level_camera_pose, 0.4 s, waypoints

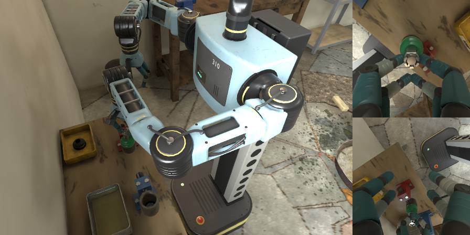R -163 552 729, 1 100 0, 99 -1 -10, 56, tips 19 -36 131, 19 36 131, -19 37 131, -19 -36 131. L -175 622 541, 0 100 0, -93 0 36, 18, tips 19 17 130, 19 -17 130, -19 -5 127, -19 6 127. Base. Camera 778, 0 72 69, 100 0 0
R459638432501600500599499490056t500500500i500500500m500500500r500500500 L456656385500600500407500536018t500500500i500500500m500500500r500500500 B500500500

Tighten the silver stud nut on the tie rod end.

R459638432500600500599500489056 L458655384500600500444500583003t499486495i501525488m500512493r500488493
